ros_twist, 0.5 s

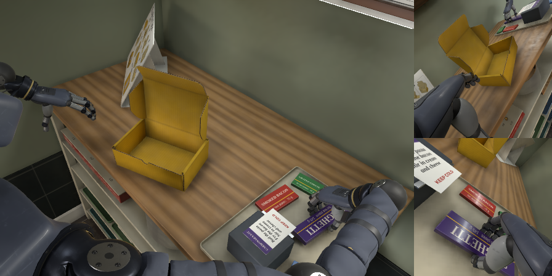R 552 -524 904, -1 0 -100, 48 88 -1, 45, tips 16 16 124, 21 76 125, 4 77 126, -13 77 122, -27 72 109. L 449 247 1024, 12 -13 -98, -63 76 -17, 96, tips 15 24 116, 22 -118 116, 4 -119 118, -12 -119 114, -28 -114 95. Base. Camera -72 -450 1653, 69 31 -66, 44 -90 3

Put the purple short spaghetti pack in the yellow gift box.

right_twist: {linear: {x: 0.006, y: 0.003, z: 0.132}, angular: {x: 0.00, y: 0.00, z: 0.00}}
right_gripper: {position: 0.030}
right_thumb: {thumb_x: 0.000, thumb_y: 0.000, thumb_z: 0.000}
right_index: {index_x: 0.000, index_y: 0.000, index_z: 0.000}
right_middle: {middle_x: 0.000, middle_y: 0.000, middle_z: 0.000}
right_ring: {ring_x: 0.000, ring_y: 0.000, ring_z: 0.000}
right_little: {little_x: 0.000, little_y: 0.000, little_z: 0.000}
left_twist: {linear: {x: 0.000, y: 0.000, z: 0.000}, angular: {x: 0.00, y: 0.00, z: 0.00}}
left_gripper: {position: 0.096}
left_thumb: {thumb_x: 0.000, thumb_y: 0.000, thumb_z: 0.000}
left_index: {index_x: 0.000, index_y: 0.000, index_z: 0.000}
left_middle: {middle_x: 0.000, middle_y: 0.000, middle_z: 0.000}
left_ring: {ring_x: 0.000, ring_y: 0.000, ring_z: 0.000}
left_little: {little_x: 0.000, little_y: 0.000, little_z: 0.000}
cmd_vel: {linear: {x: 0.000, y: 0.000}, angular: {z: 0.000}}
